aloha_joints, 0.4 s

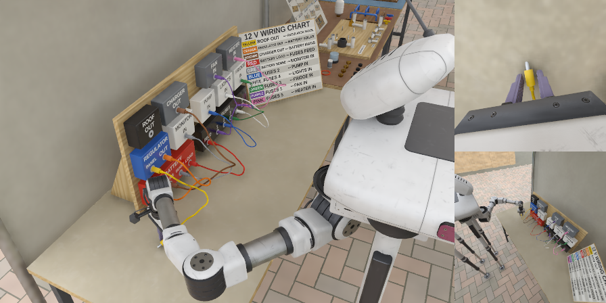R joints -59 88 95 102 96 87 72, 746 85 19, 2 5 -100, 91 -42 0, 28. Torso joints 658. Base. Camera 116 751 1051, 39 -69 -61, -88 -46 -4
[-1.037, 1.530, 1.656, 1.780, 1.683, 1.513, 1.258, 0.25, 0.658, 0.000, 0.000, 0.000]

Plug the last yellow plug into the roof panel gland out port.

[-1.038, 1.528, 1.659, 1.783, 1.685, 1.510, 1.256, 0.25, 0.658, 0.000, 0.000, 0.000]
